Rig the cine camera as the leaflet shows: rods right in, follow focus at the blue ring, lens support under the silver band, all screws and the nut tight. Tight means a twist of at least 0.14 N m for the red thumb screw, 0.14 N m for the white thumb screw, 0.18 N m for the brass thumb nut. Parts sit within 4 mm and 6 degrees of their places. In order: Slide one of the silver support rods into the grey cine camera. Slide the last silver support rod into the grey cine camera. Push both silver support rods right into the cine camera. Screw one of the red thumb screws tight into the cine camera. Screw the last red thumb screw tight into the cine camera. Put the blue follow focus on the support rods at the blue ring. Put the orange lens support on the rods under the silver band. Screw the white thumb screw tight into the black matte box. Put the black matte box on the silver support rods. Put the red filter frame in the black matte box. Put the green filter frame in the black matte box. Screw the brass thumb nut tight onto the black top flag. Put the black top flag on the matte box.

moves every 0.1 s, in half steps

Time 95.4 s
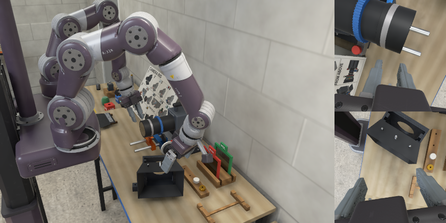C528 R505647432472592528569499572094e481538419 L466663535533594490421522443038e437543537

R493496466496502498500 L499416466536492495500
R497498481 L524434443526502493500
R498498491499500499460 L552456415513512491500
R499498499499500499468 L569478397503516492500e504500436
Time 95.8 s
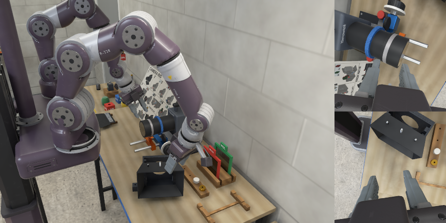C528 R504647428473592527569499572034e480537417 L474650521540592505422536450038e422534515

Re497500500 L576498390497518494500e548508451
L580516392494518497500e567524455
Re497500500 L584528394492514500500e564538455
L584536405491508502500e571548457
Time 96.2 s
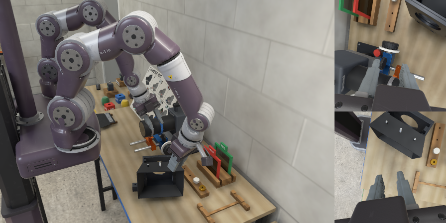C528 R505647428473592527569500572026e480537417 L492655499540592497417535457038e434538505

R496498501 L580546419493502507500e578556461
L580560430492498510500
L582572436494492511500
Re500498500 L582576442490492512500e565602473
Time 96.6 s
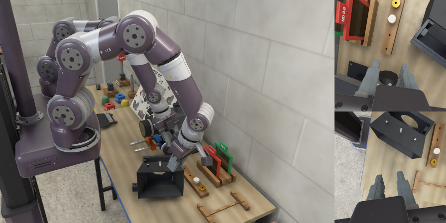C528 R505647428473592527569500572026e480537417 L507667487533594495416527453038e450553497

L579572444478494515500
L572568445470498514500
Re496506498 L567564449465500513500e527564505
L554558459470500511500
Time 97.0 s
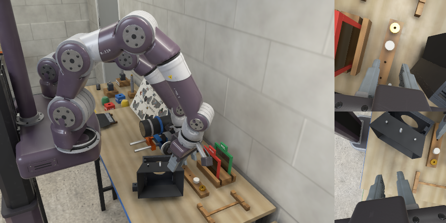C528 R505647428473592527569499572026e480537417 L524684475521595476415506447038e463575496

L534548472481500506500
L516532482
L503514492
L497504497499500499500
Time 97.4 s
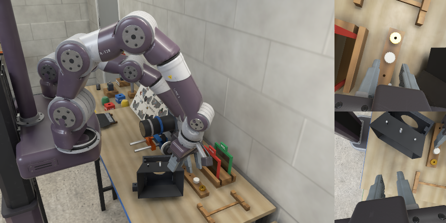C528 R505647428473592527569500572026e479537417 L528690472519594471415501447038e466587497

L497500500
hold
hold
hold
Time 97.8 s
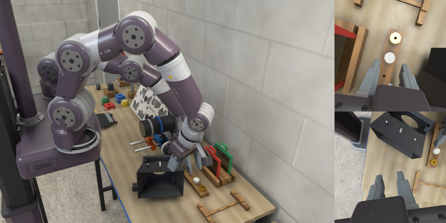C528 R505647428473592527569500572026e480537417 L528690472519594471415501447038e466588497

R496498501
hold
hold
L500514497499502501500
L505534493
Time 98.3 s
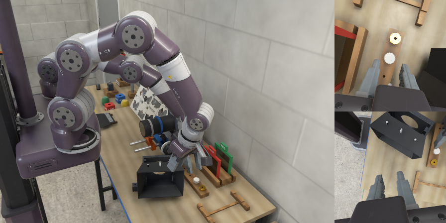C528 R504647428473592527569500572026e479537417 L528690471519594471415501448038e467590497

L508546488
L508548485
L506536489
L502520496
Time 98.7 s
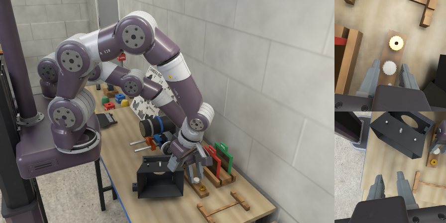C528 R505647428473592527569500572026e479537417 L530701468517594470414500448038e467602495

L499506499
hold
hold
hold
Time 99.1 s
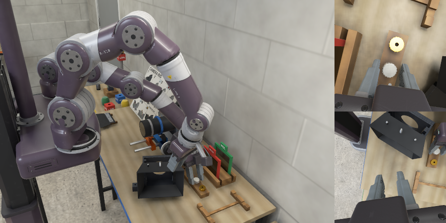C528 R504647428473592527569500572026e479537417 L530702468518594470414500448038e466603495

L499498501500500500478
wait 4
L497498500500500500492
hold
hold
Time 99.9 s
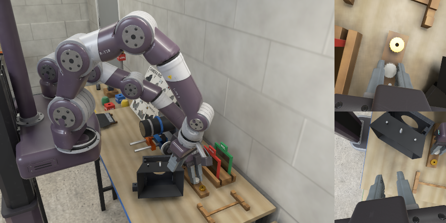C528 R504647428473592527569500572026e479537417 L530702468518594470414500448023e466604495

L496480501
L494460503
L483440511501504499500
R496498504 L467426520501508499500
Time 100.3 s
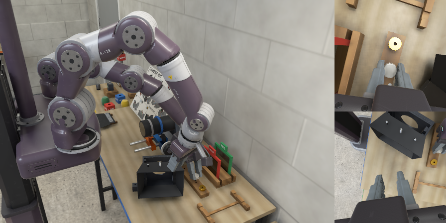C528 R505647428473592527569500572026e479537417 L529695469519594471414501449023e467594495

R495500515500494500500 L451408529503514497500
R494502529500484500500 L440398535503516497500
R493506549500474497500 L436394539503518497500
R490510569499464496500 L436392539503518497500
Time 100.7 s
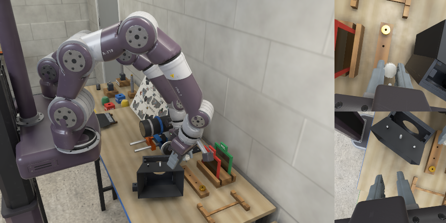C528 R504648434470592524561499579026e481538421 L519674476519594471409506458023e461568500

R490514590499452496500 L435392538504518499500
R489518604500444494500 L435394538503518500500
R489520613499440493500 L434396541501516499500
R489518610499440493500 L433400545503516497500
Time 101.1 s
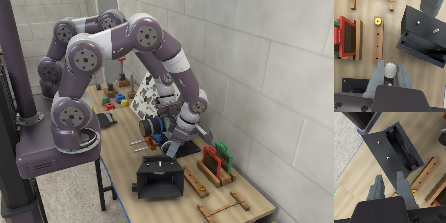C528 R502652455466594509525500597026e482542438 L506652485519594470405509469023e447546505

R490518596500448494500 L422416554503512500500
R491520576502460496500 L416436565501508501500
R489524548501476499500 L410466577500500503500
R489528524501488499500 L408492583500494506500
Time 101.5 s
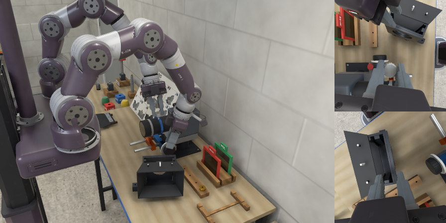C528 R500657471467594498495500600026e482548451 L489638499518594470404511474023e431532512

R493518507 L411512586498492507500
R497506500 L412524588498490507500
L412528588500486506500
L411528589500486506500
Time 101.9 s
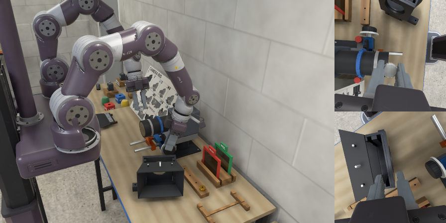C528 R499660472468595498493500600026e482549452 L470642518518594469406507466023e422531521

L412528591500488506500
L415528588501488507500e481510553
L421526580501488507500e482510552
L430522569500488506500e481512547
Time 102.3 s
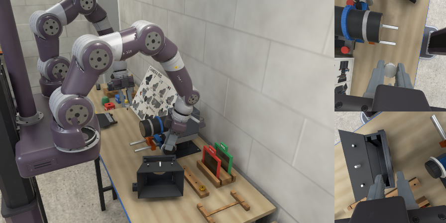C528 R499660473468595498493500600026e483549452 L453648537517594470409503458023e416533531

L448518550500492506500e486512535
L466510531501496504500e492508524
L482504516e497504511
Le500502506
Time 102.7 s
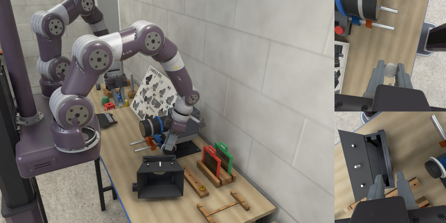C528 R499660473468595498493500600026e483549452 L445651545516594470411501454023e414535537

hold
hold
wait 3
R499498496 L499498496
hold
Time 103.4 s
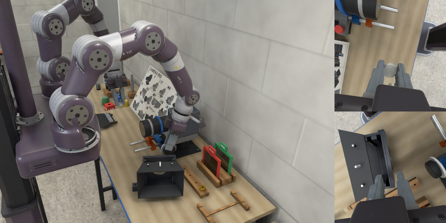C528 R499660472468595498493500600026e483549452 L445651545516594470411501454023e414535537

hold
L499498499
hold
R497506500
R493518498
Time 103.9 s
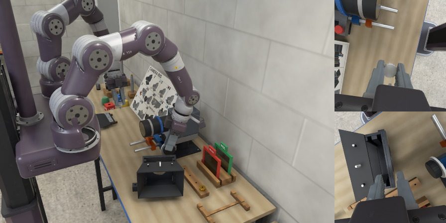C528 R499660472468595498493500600026e483549452 L445651545516594470411501454023e414535537

R489532497
R485544495
R483546496
R485542498
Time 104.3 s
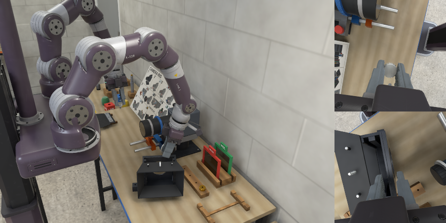C528 R497668472468595498493500600026e485555454 L445651545516594470411501454023e414535537

R487530498
R490518498
R496508498
hold
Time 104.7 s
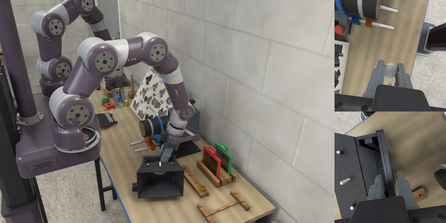C528 R495674472468595498493500600026e485558455 L445651545516594470411501454023e414535537

hold
hold
R499498499500498500474
hold
hold
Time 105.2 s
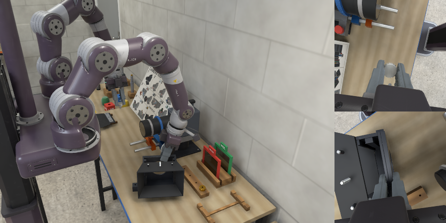C528 R495674472468595498492500600011e485558455 L445651545516594470411501454023e414535537

hold
R497490497
R496472498500502500500
R476458500499510496500
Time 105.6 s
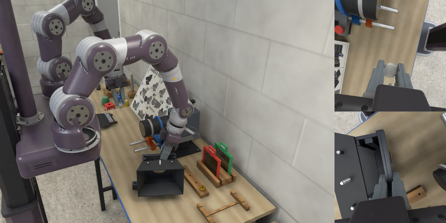C528 R495672472468595498493499600011e484556455 L445651545516594470411501454023e414535537

R442452502496520493500
R412456504492530485500
R398458504486536475500
R396460505487540471500
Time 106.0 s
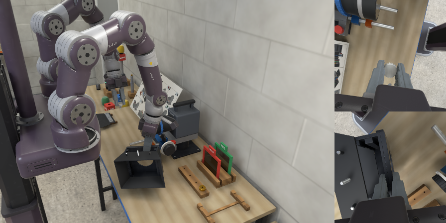C528 R476662472486599497518505598011e469542455 L445651545516594470411500454023e414535537

R405464508497540473500
R415468510504538478500
R424474523511544485500
R434480544519552494500
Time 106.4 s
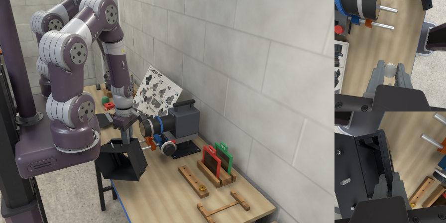C528 R459656477503600505549494587011e450533456 L445651545516594470411501454023e414535537

R456490564521556500500
R478498577518554502500
R493502566515540508500
R498502551513526515500
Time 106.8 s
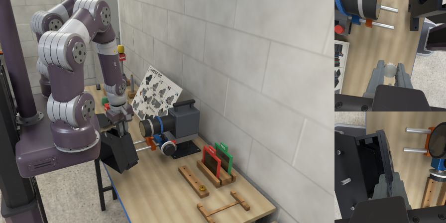C528 R454657489504599516575487565011e444534458 L445651545516594470411501454023e414535537

R497500538512518519500e499534466
R498500534511518517500
R502502544510520520500
R506502554510522523500
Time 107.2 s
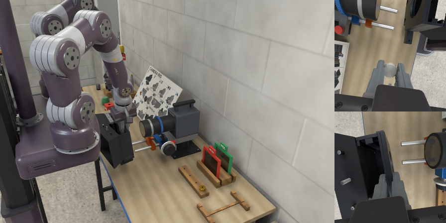C528 R454658498492597524585494553011e445542453 L445650545516594470411501454023e414535536

R512504549508518517500
R520504536504510507500
R516500521501504501500
R508496509503502500500
